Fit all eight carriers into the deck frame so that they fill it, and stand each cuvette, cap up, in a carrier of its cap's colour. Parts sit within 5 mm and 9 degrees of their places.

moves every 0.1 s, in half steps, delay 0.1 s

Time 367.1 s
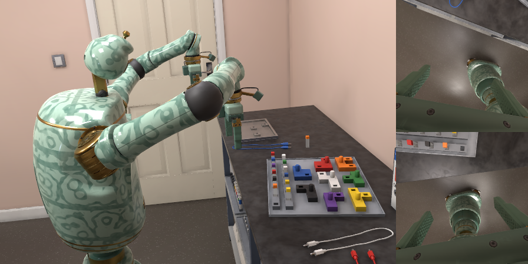C519 R519615550500600500514500401110e498562481 L490603667500600500515500401110e427575689

hold
R502492507501500498500 L503496503500502497500
R504480520501502496500 L511494509501504493500
R510464535499502492500 L518490516501506490500
R513450549499504489500 L524486524502506486500
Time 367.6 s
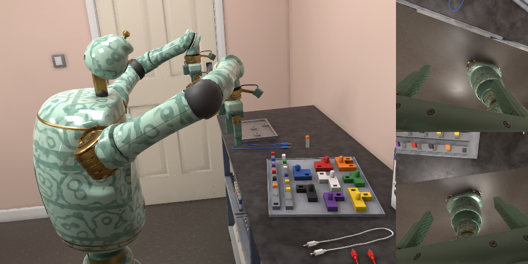C519 R520611554502600501513500401110e497559485 L492602669504600501512500401110e427576689

R519436561502504486500 L533482529503508481500
R522426572502504483500 L539480534501512477500
R524418579501506480500 L544478535501512474500
R524418579501506480500 L542478537501512474500
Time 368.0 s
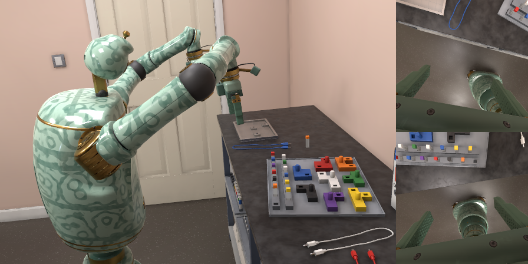C519 R524596568513599501509500400110e493551500 L500599675519598501505500400110e427578689

R522420575503504481500 L539478534501512477500
R520428565502504483500 L535480527500510479500
R518440555500504484500 L529482522500508482500
R515450547501504487500 L523484520500506484500
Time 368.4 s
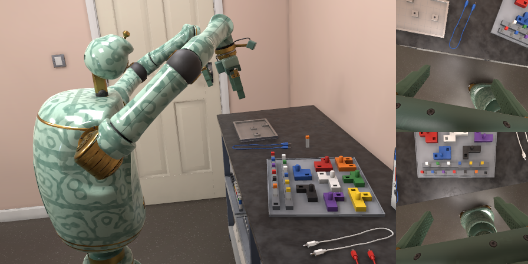C519 R529580584525597501506499400110e485547519 L508594682534594499497500400110e428580689

R511462536501502490500 L518488516499504489500
R509472523501502493500 L515492510499504492500
R505484512 L509494505
R502492504501500496500
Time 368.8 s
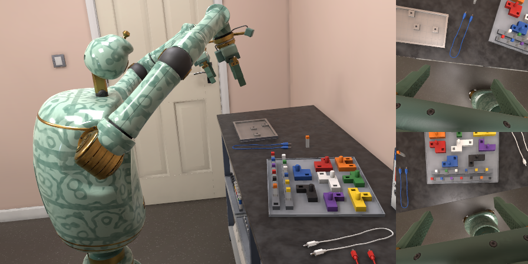C519 R530575588529596501504500400110e480547529 L511593685538592498495500400110e428580689

R500498500
hold
hold
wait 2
L497498497
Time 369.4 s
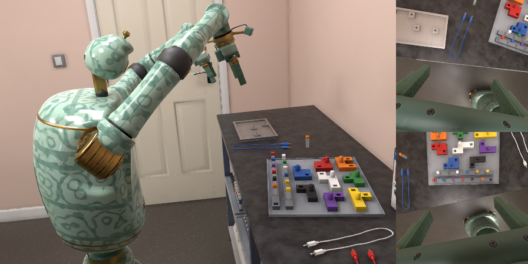C519 R530575588530595501505500400110e480547528 L511593685538592498495500400110e428580689

hold
L498498499
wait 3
B502502495
B505504487
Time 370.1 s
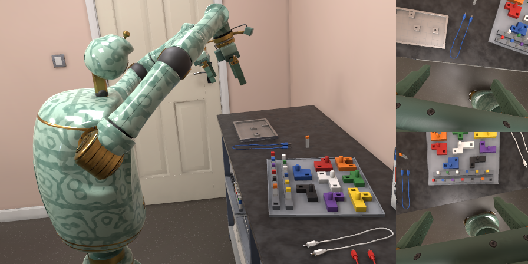C519 R530575588530595501505500400110e480547528 L511593684538592498495500400110e429580690

B509507478
B513509469
B516512461
B519514454
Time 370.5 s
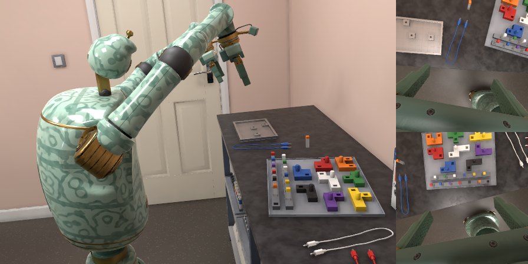C519 R536575582530595499497500400110e483547526 L524593680538592495487500401110e445580691

B522516448
B524517443
B526518438
B527519436
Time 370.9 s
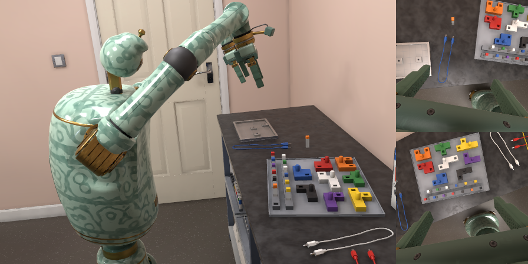C519 R548575569530595494482500402110e486547521 L551593667537592489472500404110e476580690

B528520434
B528520432
B527519434
B527519437
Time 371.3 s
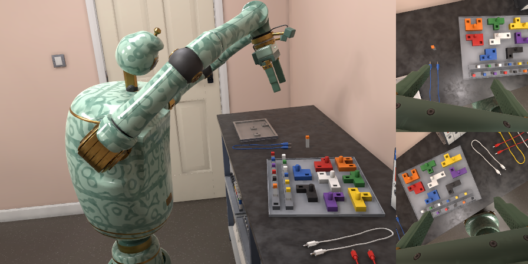C519 R559575550528595489463500407110e489547515 L581593646534592482454500411110e512580683

B526518440
B523516445
B521515450
B518513457
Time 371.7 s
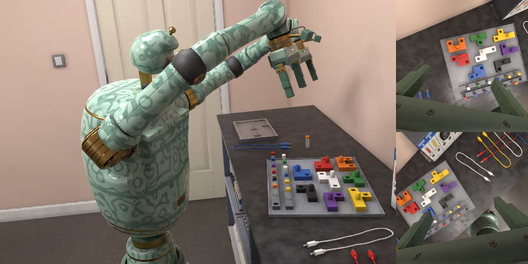C519 R566575532526595484448500415110e491547509 L604593622530592477440500420110e541580671

B514511465
B511509473
B507506482
B504503491
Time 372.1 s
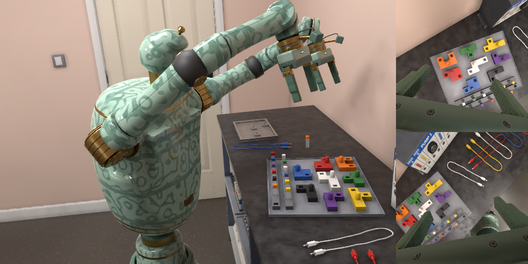C519 R569575520524595482440500420110e492547506 L615593607528592474432500427110e555580663

hold
hold
hold
hold
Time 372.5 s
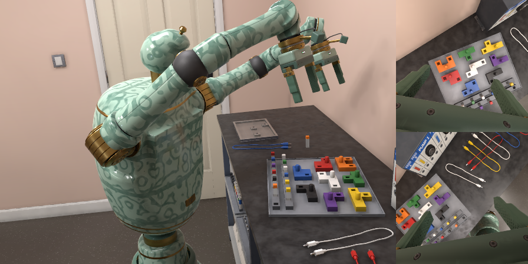C519 R568575520524595482439500421110e492547506 L615593606528592474432500427110e556580663

hold
hold
R484504488500502500500 L505516504502500501460
R467508474500506500500 L512538510505500504460
R449514455500508500500 L519562514506500508460
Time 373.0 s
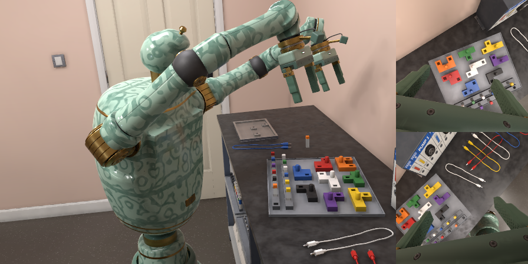C519 R567576519524595481438500421110e489545501 L616595607527593474432500427092e556581663

R435518444500510500500 L524578518509500511463
R422520435502512501500 L526596522512500510500
R413522430502514501500 L526606522514500512500
R411524428502516501500 L523608520512500513500
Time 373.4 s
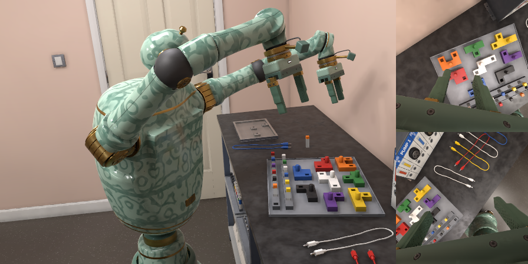C519 R553580506523595479432500426110e477542480 L621613611520596481432500427040e557586662

R411524428502516501500 L520608517511500512500
R410524427500514503500 L517608517512500510500
R408524426500514503500 L514608515514500512500
R411524426500516503500 L508602509514500512500
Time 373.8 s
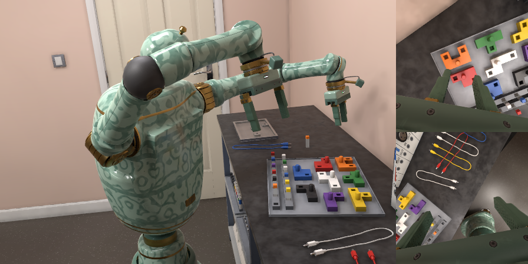C519 R535585491521595477425500434110e461544464 L625636615510599490432500427040e560592658

R411524426500516503500 L505596507512498510500e513520476
R411524426500516503500 L503580505509500508500
R410522427500516503500 L500562506508500507500
R410524427500516503500 L499546504505500504500
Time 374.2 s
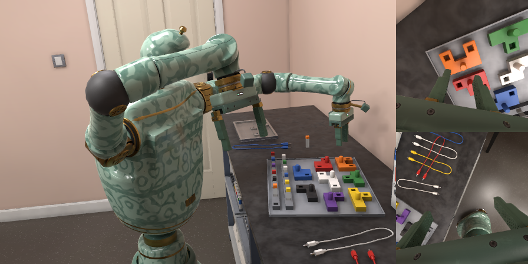C519 R517590476518595475418501442110e443549452 L627655616502600498432500427040e563596653

R410522427499514502500 L499532502503500503500
R411522426499514502500
R413522427500516503500 L498502499
R411524428500516503500e417566476
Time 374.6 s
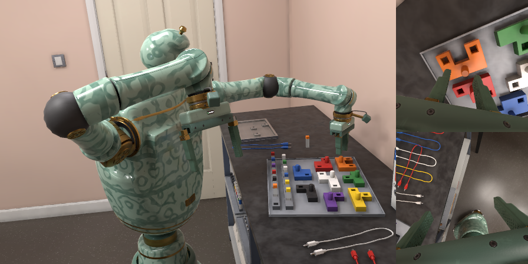C519 R499596461515595474413501451110e423557446 L626661617500600500432500427040e564598652

R411524428499514502500e419580477
R414524428499514502500e424578487
R420520433499514502500e433572495
R432516444500512503500e448562499 L499500502
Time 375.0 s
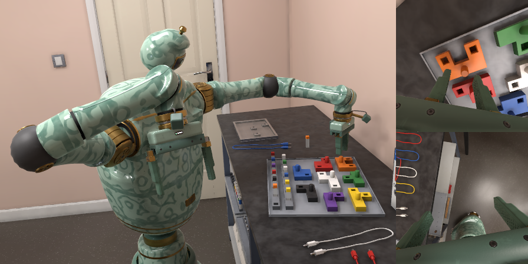C519 R479601444513595472408501461110e407574442 L626661617500600500432500427040e564598652

R444514454500510503500
R459510465499508502500
R471506475499506502500
R485502487
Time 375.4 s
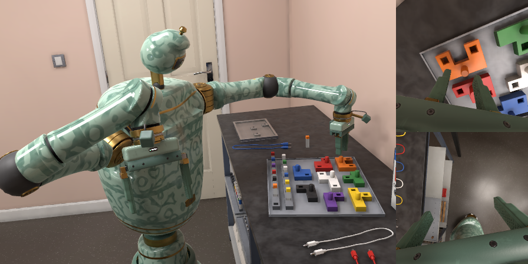C519 R471604437511595472406501465110e400583443 L626661617500600500432500427040e564598652

hold
hold
hold
hold
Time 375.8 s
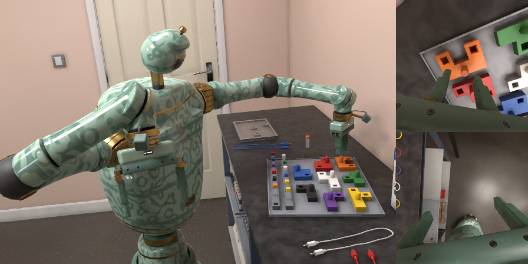C519 R470604436510595472406500466110e400583443 L626661617500600500432500427040e564598652

hold
L500498500
hold
L501498498
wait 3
L497506497
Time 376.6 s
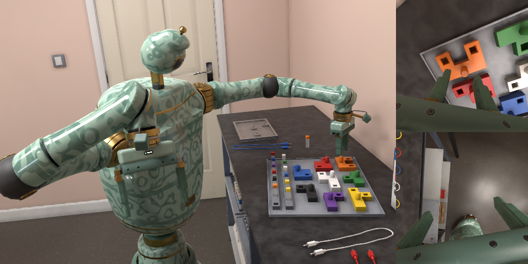C519 R470604436510595472406500466110e400583443 L627661616500600500432500427040e564598652

L497512495
L497522495
L500530497
L500532500
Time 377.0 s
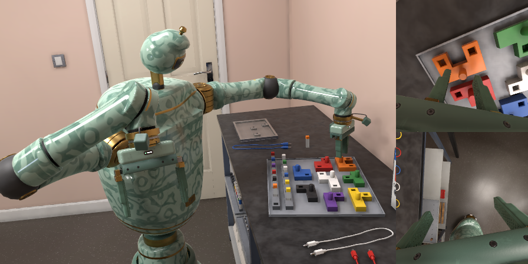C519 R470604436510595472406500466110e400583443 L626665616500600500432500427040e564600651

L500530500
L497522500
L499512502500500500460
L499502502
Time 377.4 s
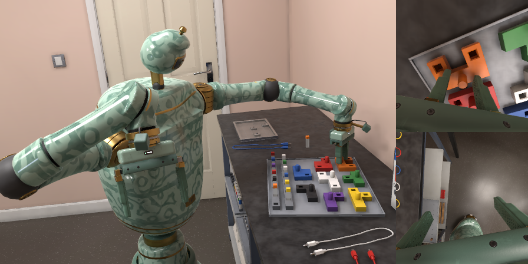C519 R470604436510595472406500466110e400583443 L626670616500600500432500427040e564602651

hold
hold
L500496500
L500480500
L499458502
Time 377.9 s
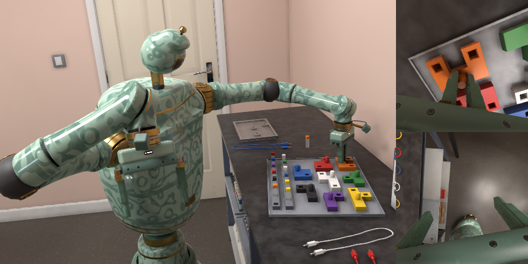C519 R470604436510595472406500466110e400583443 L626669616500600500432500427015e564601651

L495432506
L488416516500498500500
L468426546500494500500
L447450579500488503500
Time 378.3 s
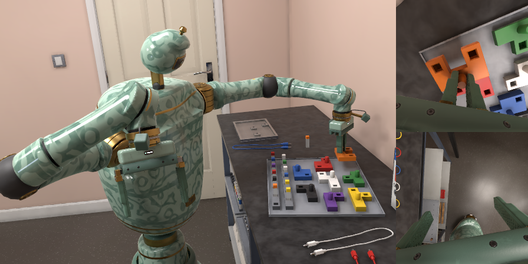C519 R470604436510595472406500466110e400583443 L625655618501600500432500426015e561596657

L433474601500480503500
L428490607500474503500
L427498609499470502500
L427498609499466502500
